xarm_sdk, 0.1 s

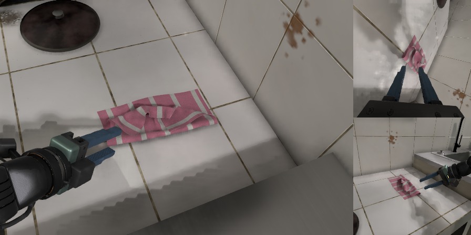R 523 -81 56, 67 43 -60, 47 39 79, 34. Camera 487 -367 559, 28 49 -83, 92 -39 9
arm.set_servo_cartesian([523.0, -80.9, 55.9, 127.2, 3.4, 125.1])
arm.set_gripper_position(365)

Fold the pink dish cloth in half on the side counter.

arm.set_servo_cartesian([520.1, -84.0, 52.7, 126.1, 0.3, 125.1])
